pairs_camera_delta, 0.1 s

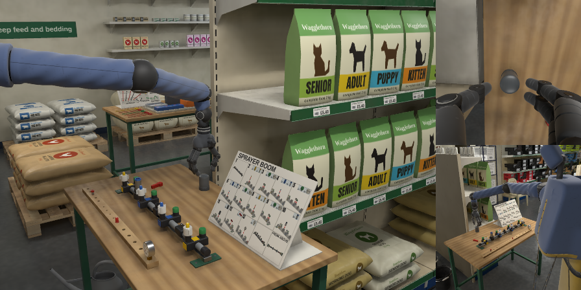R -63 114 1890, 1 96 27, -84 15 -52, 67, tips 0 -45 176, 15 44 178, -15 44 178. Base. Camera 1584, -1 -96 -28

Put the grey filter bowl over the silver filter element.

position x=+0 y=+5 z=+1 rotation rx=+0.2 ry=+0.1 rz=-0.2 grip=+1 thumb thumb_x=+0 thumb_y=+0 thumb_z=+0 index index_x=+0 index_y=+0 index_z=+0 middle middle_x=+0 middle_y=+1 middle_z=+0 | base forward=+0 left=+0 turn_left=+0.0
